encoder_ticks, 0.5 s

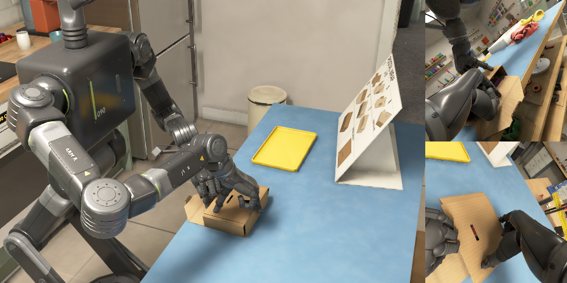R joints 68 28 -81 103 50 -71 45, 454 -19 47, -12 -7 -99, 85 52 -14, 72, tips 16 -13 123, 15 105 124, 6 44 75, -10 40 66, -21 39 60. L joints 3 29 -41 128 11 -47 14, 348 13 12, 32 -28 -90, -67 60 -43, 0, tips 21 -44 81, 17 -48 125, 6 -44 74, -9 -40 66, -22 -38 59. Torso joints 322. Base. Camera 834 -1014 869, -36 79 -50, 92 39 -3
2827,2361,1123,3219,2617,1242,2562,72,16,-13,123,15,105,124,6,44,75,-10,40,66,-21,39,60,2081,2375,1578,3504,2168,1518,2203,0,21,-44,81,17,-48,125,6,-44,74,-9,-40,66,-22,-38,59,322,0,0,2048

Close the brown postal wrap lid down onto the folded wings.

2826,2362,1122,3219,2616,1243,2561,70,15,-11,124,15,106,124,6,43,74,-10,40,66,-21,39,60,2071,2424,1573,3542,2206,1566,2189,0,21,-44,81,16,-50,125,6,-44,75,-10,-40,66,-22,-38,59,322,0,0,2048
